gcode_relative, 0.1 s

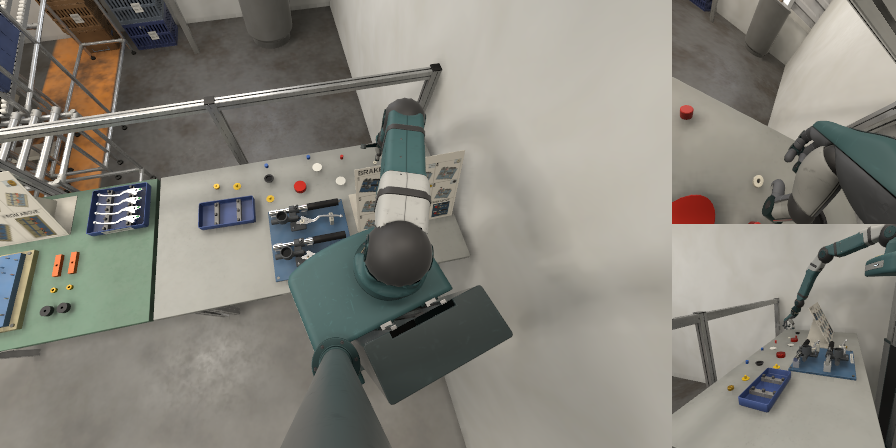R 588 -339 65, -9 6 -99, 82 -55 -11, 18, tips 17 24 106, 17 70 108, 6 43 74. Base. Head -25 68. Camera -8 149 1069, 34 -16 -93, -42 -91 0

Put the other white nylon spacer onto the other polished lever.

G91 G1 X0.1 Y-0.4 Z-4.9 A0.1 B0.2 C0.0 S17.5
